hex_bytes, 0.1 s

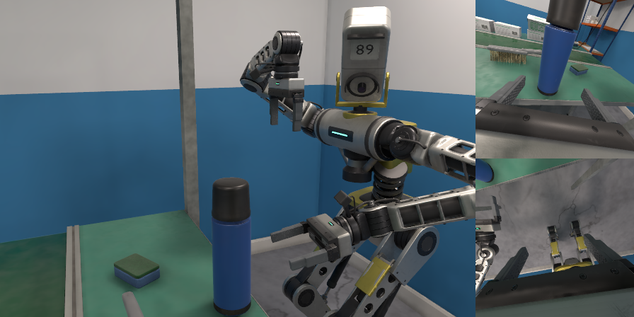R 127 154 1017, 0 100 0, -39 0 92, 110. L 96 369 711, -95 21 -21, -22 0 98, 110. Camera 476, 0 24 97, 100 1 0

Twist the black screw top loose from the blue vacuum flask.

8008008008008008000008097FA80A81380C7FD000
